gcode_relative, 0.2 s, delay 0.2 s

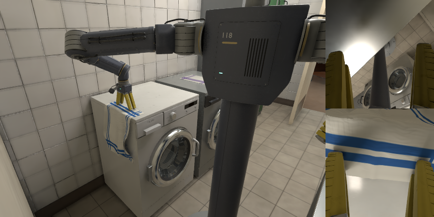R -34 -673 852, 0 0 -100, -24 -97 0, 110. L 465 250 1171, 0 0 -100, 56 -83 0, 110. Camera 789 111 1319, -78 -48 -40, -52 85 -1

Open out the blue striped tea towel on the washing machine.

T1 G91 G1 X-31.7 Y7.7 Z0.0 A0.0 B0.0 C0.0 S110.1
